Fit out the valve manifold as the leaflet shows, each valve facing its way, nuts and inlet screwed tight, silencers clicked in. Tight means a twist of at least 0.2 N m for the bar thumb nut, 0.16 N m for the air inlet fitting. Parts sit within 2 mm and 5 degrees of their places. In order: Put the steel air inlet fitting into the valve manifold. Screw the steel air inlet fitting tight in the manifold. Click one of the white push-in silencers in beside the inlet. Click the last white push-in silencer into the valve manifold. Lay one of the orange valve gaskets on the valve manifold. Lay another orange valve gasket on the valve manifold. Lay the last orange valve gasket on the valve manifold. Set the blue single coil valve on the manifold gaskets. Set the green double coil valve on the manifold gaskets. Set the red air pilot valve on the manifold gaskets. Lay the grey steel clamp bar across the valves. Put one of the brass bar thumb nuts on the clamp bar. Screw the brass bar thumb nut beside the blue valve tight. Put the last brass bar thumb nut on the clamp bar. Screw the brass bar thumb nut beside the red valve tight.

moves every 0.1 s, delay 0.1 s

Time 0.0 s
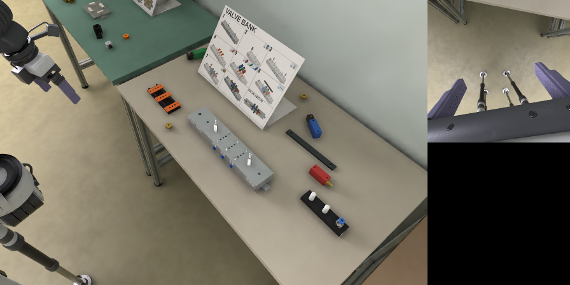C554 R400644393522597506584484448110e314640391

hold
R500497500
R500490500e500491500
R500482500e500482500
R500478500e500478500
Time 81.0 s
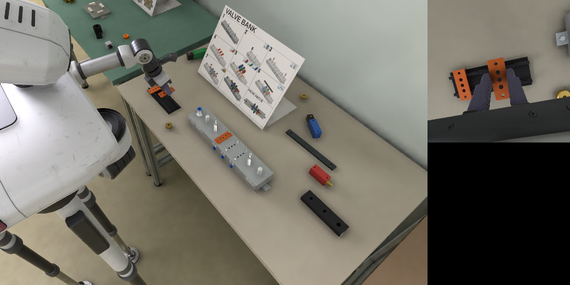C554 R452720473524595518561500421025e359671419

hold
R508493492
R516485483
R524480474
R529478468
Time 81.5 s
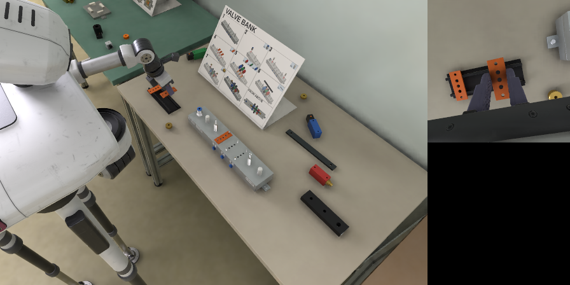C554 R457716468524595519562500421025e361668422

R532478465
R533480463e518486519
R533483462e522487521
R533485461
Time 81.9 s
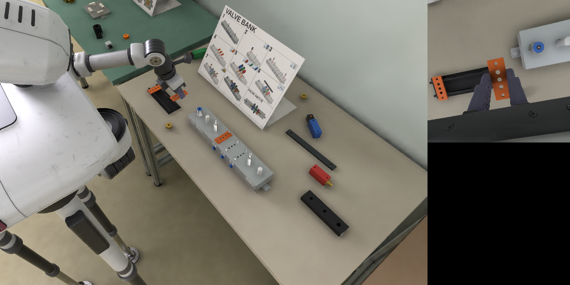C554 R470706453524595519562500421025e369661430

R534488460
R535490461
R535493461
R536496461
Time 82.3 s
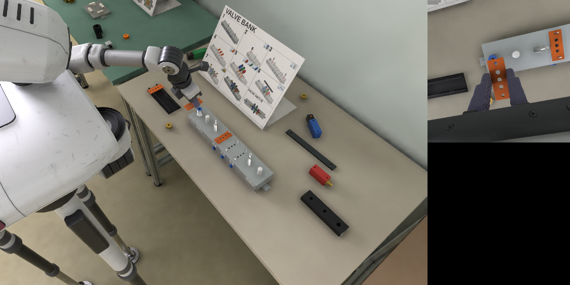C554 R485702437523595519562501421025e384653440

R537501462
R537506463
R538512465
R537517469e559499514
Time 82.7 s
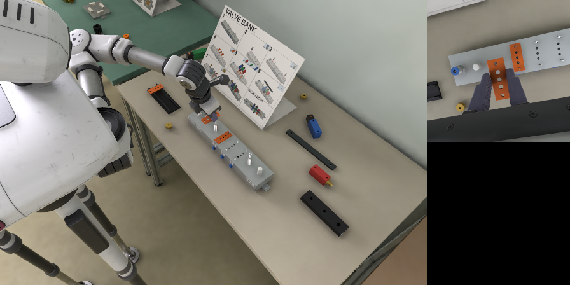C554 R500703421523595519562500421025e408646448

R534524475
R528529482
R519528490500501499500
R509523495
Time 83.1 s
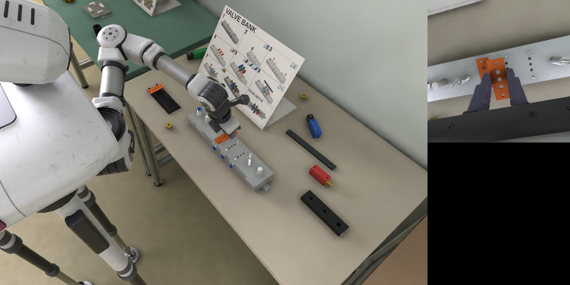C554 R514714411523596518561500421025e427649452

R503514499
R501506500
hold
hold
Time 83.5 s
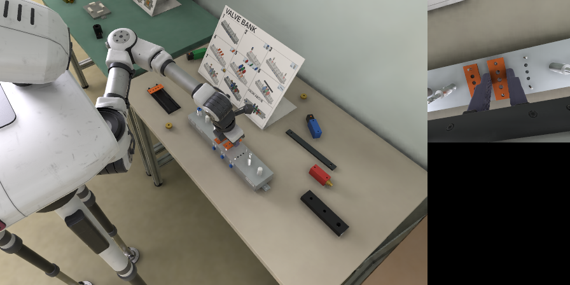C554 R515719410524595518561500421025e428651452

hold
R499501500499500501500
R499503500
R499504500499500501500
R500504500
